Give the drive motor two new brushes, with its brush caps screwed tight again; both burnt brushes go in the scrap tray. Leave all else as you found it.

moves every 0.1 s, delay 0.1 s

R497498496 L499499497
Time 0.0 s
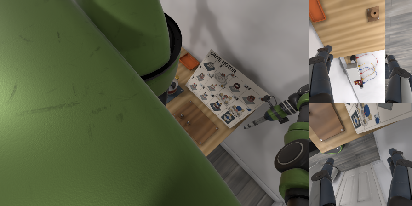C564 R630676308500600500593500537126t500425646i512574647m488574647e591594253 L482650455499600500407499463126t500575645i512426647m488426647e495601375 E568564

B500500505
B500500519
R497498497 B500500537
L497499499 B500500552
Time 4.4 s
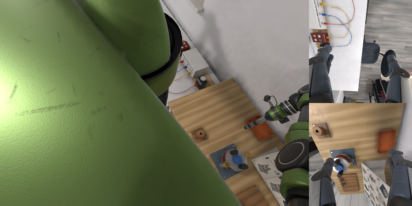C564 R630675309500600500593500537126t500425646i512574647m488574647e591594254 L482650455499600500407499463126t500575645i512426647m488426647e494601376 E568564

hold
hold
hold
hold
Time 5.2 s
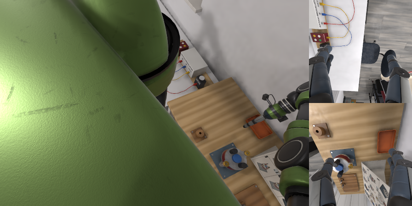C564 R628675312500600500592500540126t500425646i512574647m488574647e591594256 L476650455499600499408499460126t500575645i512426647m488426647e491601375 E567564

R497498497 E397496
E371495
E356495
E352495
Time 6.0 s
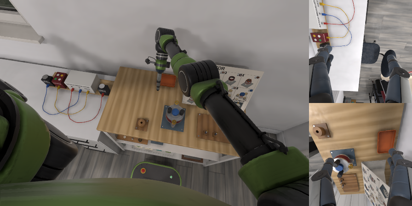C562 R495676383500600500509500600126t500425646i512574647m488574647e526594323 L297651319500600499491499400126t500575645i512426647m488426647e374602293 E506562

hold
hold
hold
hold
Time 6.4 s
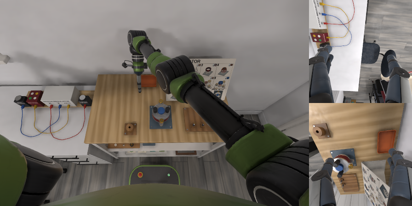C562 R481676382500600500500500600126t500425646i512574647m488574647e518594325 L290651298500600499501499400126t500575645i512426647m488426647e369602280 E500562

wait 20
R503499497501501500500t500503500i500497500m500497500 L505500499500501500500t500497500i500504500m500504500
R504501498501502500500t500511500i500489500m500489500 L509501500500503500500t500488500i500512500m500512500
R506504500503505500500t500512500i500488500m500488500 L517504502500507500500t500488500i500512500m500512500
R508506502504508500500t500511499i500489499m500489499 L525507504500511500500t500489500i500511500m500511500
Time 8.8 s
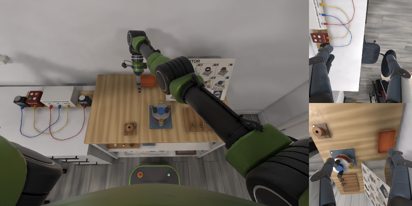C562 R481676382500600501500499600124t500429646i512570647m488570647e518595325 L291651298500600499499499400124t500571646i512431647m488431647e370603280 E500562

R510510503505511500500t500510499i500490499m500490499 L536511507500516500500t500489500i500511500m500511500
R512511503506514500500t500511500i500489500m500489500 L544513509500519500500t500489500i500511500m500511500
R514511502507516500500t500512500i500488500m500488500 L549515510500522500500t500489500i500511500m500511500
R515511500508517500500t500513500i500487500m500487500 L551515512500523500500t500489500i500511500m500511500
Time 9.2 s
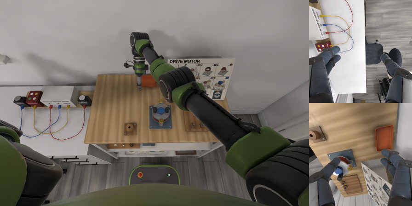C562 R483679384501600506512494599095t500443645i512555646m488555646e521605322 L301654301500600499484499401094t500556646i512445647m488445647e379617280 E500562

R515510498507517500500t500512500i500488500m500488500 L551514513500523500500t500489500i500511500m500511500
R515510497507517501500t500512500i500488500m500488500 L551513513500523500500t500489500i500511500m500511500
R515508497506517501500t500512500i500488500m500488500 L552513513500523500500t500489500i500512500m500512500
R516506496505518502500t500512500i500488500m500488500 L552513514500523499500t500497500i500502500m500502500
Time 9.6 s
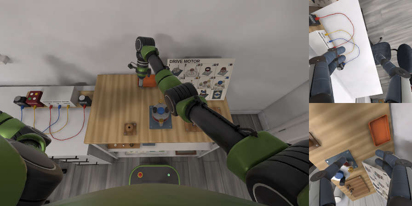C562 R487683384503599513531486594066t500458645i512541647m488541647e526618315 L317659305499600499458499409069t500544646i512458647m488458647e394632278 E500562

R517504494505518502500t500512500i500488500m500488500 L553512514500523499500t500486497i500511498m500511498
R517502491505518502500t500508498i500494499m500494499 L553512514500523499500t500498500i500501500m500501500
R518501487505517503500t500502500i500498500m500498500 L554512513500523500500t500487497i500511498m500511498
R518500484504517503500t500506499i500496499m500496499 L555512512500522500500t500502501i500500501m500500501
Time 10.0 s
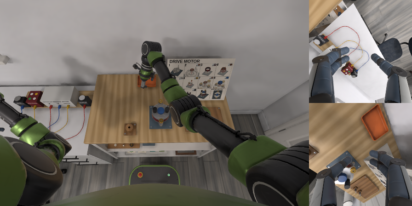C562 R492685383504598519550482585040t500471645i512528646m488528646e532628308 L334664310499600499436499423048t500532645i512467646m488467646e408642275 E500562

R518499481502518504500t500515496i500488497m500488497 L554511512500522500500
R517498479501518505500t500503500i500497500m500497500 L553510513500522499500i500497501m500497501
R517497478500518506500t500509498i500492499m500492499 L553509514500523499500
R516496477500517506500t500492503i500505502m500505502 L554510515501523499500
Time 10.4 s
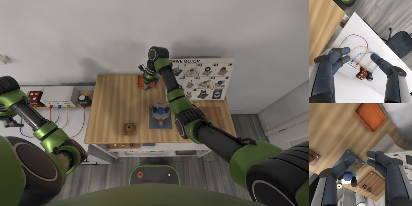C562 R497685378504598521567482572022t500481643i512521645m488521645e537637299 L351668315499600499418498442049t500533645i512468647m488468647e422649270 E500562

R516495476500517506500 L556510515501523500500
R516495476499517506500 L557510515501523500500
R517497478499518506500 L558508516500523500500
R518499481499518505500 L559507517500523499500
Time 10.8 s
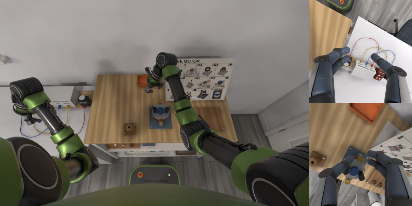C562 R502684370501598520581487558033t500474646i512525646m488525646e543644290 L369671320498600500406498466050t500534646i512467647m488467647e433653264 E500562

R519501484499518504500 L560507517500523499500
R521501487498518503500 L559508517500523499500
R522501489498518503500 L559508517501523500500
R522500489498517503500 L558507517501523500500
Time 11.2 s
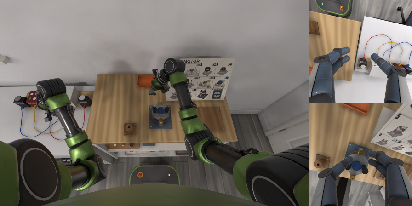C562 R508684365500598519591492540035t500474646i512526647m488526647e547648282 L389674326499600499400498492050t500534646i512467647m488467647e441655258 E500562

R523500489498517503500 L559507516501523499500
R524500488498518503500 L559507514500523499500
R525500488498518503500 L559506514500523499500
R526500488497518503500 L559506513500523499500
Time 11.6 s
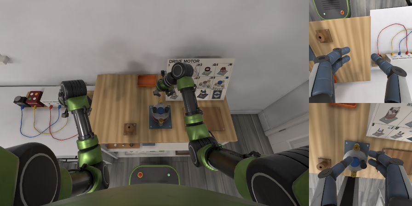C562 R516684361500599516598497518035t500474646i512526647m488526647e551651274 L410677333498600500402498522050t500534646i512467647m488467647e445655251 E500562

R526500489497518502500 L559506513501523499500
R526501489497518502500 L559506512501523499500
R526501489498518502500 L559507511500522499500
R527502488498518502500 L559506510500523499500
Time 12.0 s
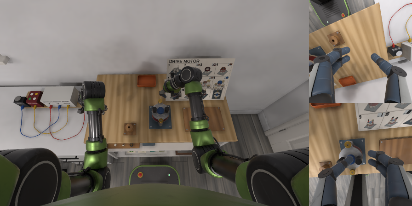C562 R524684358500599512600500497035t500474646i512526647m488526647e554653268 L430679338498600501412498547050t500534646i512467647m488467647e446655249 E500562

R527502487498518502500 L558505510500523499500
R528502487497518501500 L558504509501523499500
R529502486497518501500 L557503509501523499500
R530502487497518501500 L557503508500523499500
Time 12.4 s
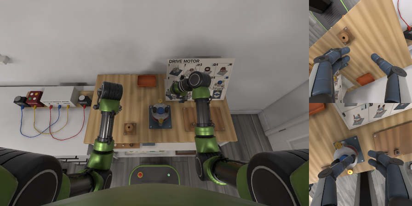C562 R533685354500600509597502476035t500474646i512526647m488526647e556654262 L449681341499600501427499568050t500534646i512467647m488467647e447655250 E500562

R532503487497518501500 L558504508500523499500
R533502487497518501500 L560505508500522499500
R533503487497518501500 L562506507500522499500
R533503487497518501500 L563507505500520499500
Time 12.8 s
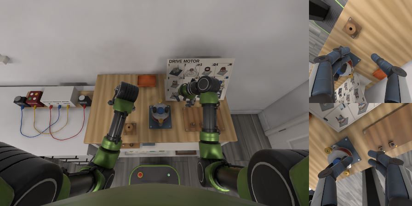C562 R542686351500600506591502459035t500473646i512526647m488526647e557655258 L466682344499600501445499583050t500534646i512467647m488467647e448655253 E500562

R534503487497518500500 L564508503501518499500
R534503488497518500500 L563509501501516499500
R530502489498516500500 L556509500500512499500
R525502491498513500500 L546509499500509499500
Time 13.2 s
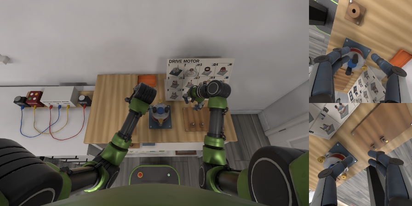C562 R555687346500600502579501439035t500473646i512526647m488526647e557655252 L489686346499600501466498594050t500534646i512467647m488467647e454654259 E500562

R518501493498509499500 L533506499
R512501495499506499500 L521504498500503499500
L511502499
hold
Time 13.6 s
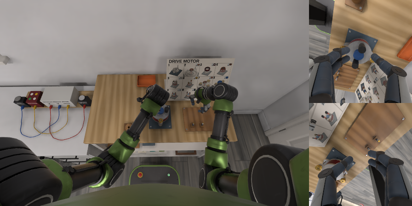C562 R561688344500600500572500431035t500473646i512526647m488526647e557655251 L500688346500600501472499596050t500534646i512467647m488467647e456654262 E500562

hold
L499499499
hold
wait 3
R499499498 L498499498
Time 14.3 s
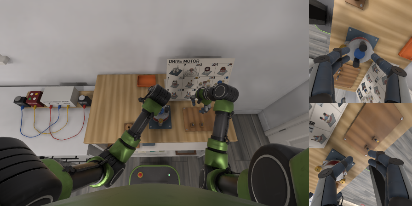C562 R561688344501600500572500430035t500473646i512526647m488526647e557655251 L501688346500600501472499596050t500534646i512467647m488467647e457653262 E500562

hold
hold
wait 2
R499499499 L499501499t500495500i500505500m500505500
L499502500
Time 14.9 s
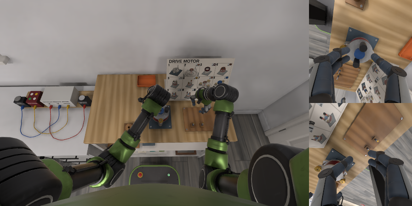C562 R561688344501600500572500430035t500473646i512526647m488526647e557655251 L500688346500600501472499596049t500534646i512468647m488468647e456654261 E500562

L499505501t500495500i500505500m500505500
L498508503501501500500t500497499i500503499m500503499
L498512505t500489497i500508498m500508498
L498515505t500496499i500503499m500503499
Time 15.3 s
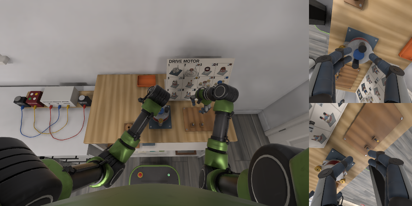C562 R561688344501600500572500430035t500473646i512526647m488526647e557655251 L500690347500600501473499596039t500528645i512473646m488473646e456654262 E500562

L498517504t500492498i500507499m500507499
L498518502t500504502i500498501m500498501
L499519500500500501500
L499519499
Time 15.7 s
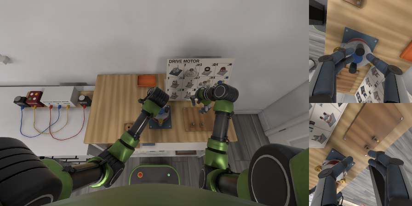C562 R561688344501600500572500430035t500473646i512526647m488526647e557655251 L500696348500600501473499596030t500523644i512477646m488477646e456654261 E500562

L500516499
L499514499t500501500
L499509499
L499507499
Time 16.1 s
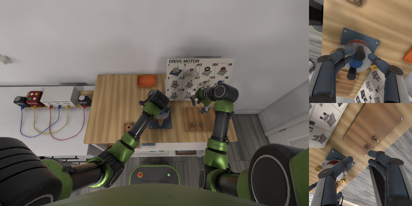C562 R561688344501600500572500430035t500473646i512526647m488526647e557655251 L500701348499600501473499596036t500527646i512475646m488475646e456654261 E500562

hold
hold
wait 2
Lt500495500i500505500m500505500
hold
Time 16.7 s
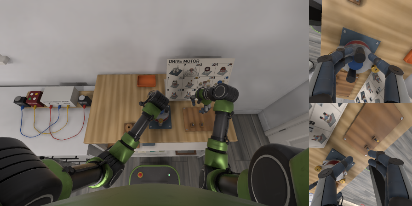C562 R561688344501600500572500430035t500473646i512526647m488526647e557655251 L500703348499600501473498596036t500527646i512475646m488475646e456654261 E500562

Lt500495500
Lt500495500i500505500m500505500
Lt500495500i500505500m500505500
Lt500495500
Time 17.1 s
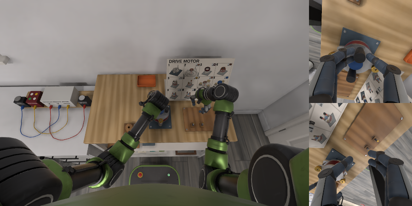C562 R561688344501600500572500430035t500473646i512526647m488526647e557655251 L500703348499600501473498596025t500522646i512480646m488479646e456654261 E500562

Lt500499500i500505500m500499500
Li500505500m500499500
Lt500495498i500502499m500504499
Lt500491497i500505498m500507498
Lt500492497i500504498m500506498
Lt500492497m500506498
Li500505498
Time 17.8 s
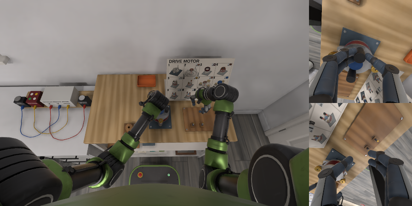C562 R561688344501600500572500430035t500473646i512526647m488526647e557655251 L500703348499600501473498596019t500518645i512484646m488482646e456654261 E500562

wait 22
L499499499500497500500
L499499499500490500500
L499499499500485500500
L500499499501481500500
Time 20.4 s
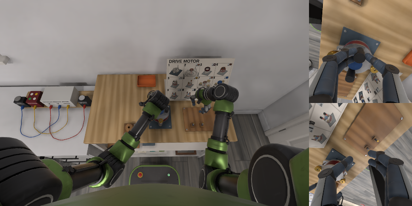C562 R561688344501600500572500430035t500473646i512526647m488526647e557655251 L500703348499600501467499595018t500518645i512484646m488481647e456654261 E500562

L500499499501480500500
L500499499501480500500t500491497i500505498m500508497
L500499499500480500500t500490496i500506498m500509497
L500499499500480500500t500489496
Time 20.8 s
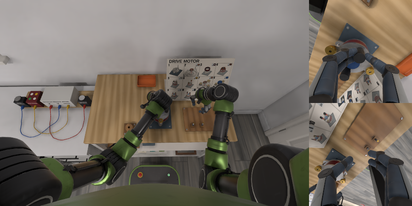C562 R561688344501600500572500430035t500473646i512526647m488526647e557655251 L500703348499600502445498584018t500518645i512484646m488481646e459653264 E500562

L500499499500479500500m500510497
L500499500500479500500
L500499499500479500500
L500499499500480500500
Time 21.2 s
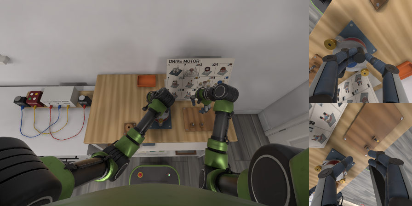C562 R561688344501600500572500430035t500473646i512526647m488526647e557655251 L500703348499600501427498568017t500517645i512484646m488481646e461652267 E500562

L500499500500480500500
L500499499500480500500
L500498499500479500500
L500498499500483500500
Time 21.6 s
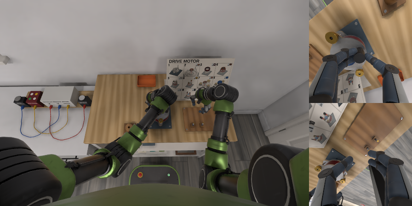C562 R561688344501600500572500430035t500473646i512526647m488526647e557655251 L500703348498600501413498550018t500517645i512484646m488482646e464651270 E500562

L500499500500489500500
hold
hold
hold
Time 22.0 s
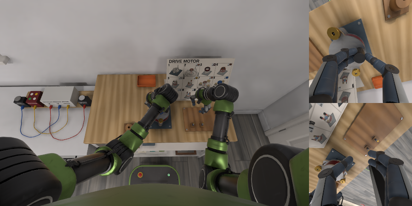C562 R561688344501600500572500430035t500473646i512526647m488526647e557655251 L500703348498600501409498541017t500517645i512484646m488482646e465650272 E500562

hold
L499499499t500493498i500505499m500507498
Lt500497499i500502499m500502499
Lt500501500i500499500m500499500
Lt500502500i500498500m500498500
Lt500503500i500497500m500497500
L500500499t500503500i500497500
Lm500498500
Lm500499500
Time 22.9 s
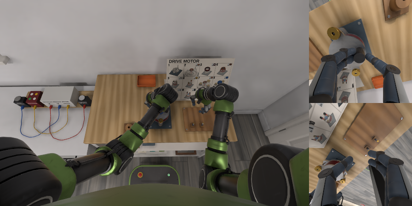C562 R561688344501600500572500430035t500473646i512526647m488526647e557655251 L500703348498600501409498541024t500521645i512481646m488478647e464650272 E500562

Lt500501500i500498500
Lt500501500
L499499499t500501500
Lt500501500i500499500
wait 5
L499500499500507500500
L500500499500519500500
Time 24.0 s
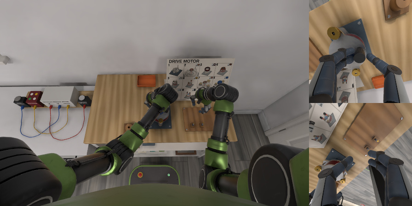C562 R561688344501600500572500430035t500473646i512526647m488526647e557655251 L500703348498600501409498542028t500523645i512478646m488478647e464650272 E500562

L500500498500530500500
L500499498500537500500
L500499498500540500500
L499499499500540500500
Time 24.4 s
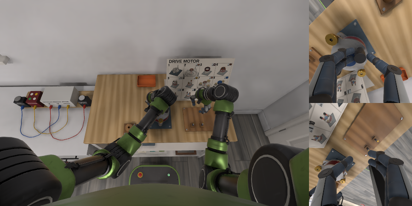C562 R561688344501600500572500430035t500473646i512526647m488526647e557655251 L500703348498600500428499569028t500523645i512478646m488478647e461652266 E500562

L500499499501540500500
L499500499501540500500
L499499499501540499500
L499499499501533499500
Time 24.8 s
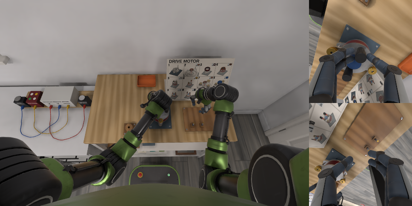C562 R561688344501600500572500430035t500473646i512526647m488526647e557655251 L500703348498600501467499594028t500523645i512478646m488478647e456654261 E500562

L499499499501521500500
L500499499
L500500499500503500500
hold
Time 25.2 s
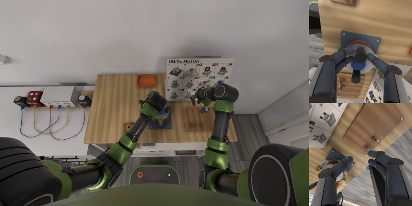C562 R561688344501600500572500430035t500473646i512526647m488526647e557655251 L500703348499600502490498599028t500523645i512478646m488478647e454654259 E500562

hold
hold
L499499499
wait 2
Lt500496500i500505500m500505500
hold
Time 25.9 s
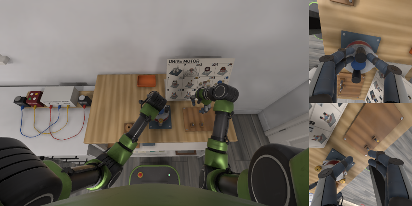C562 R561688344501600500572500430035t500473646i512526647m488526647e557655251 L500703348499600502490498600028t500523645i512478646m488478647e454654259 E500562

Lt500496500m500505500
Lt500501500i500505500m500505500
Lt500502500i500505500m500505500
Lm500502500
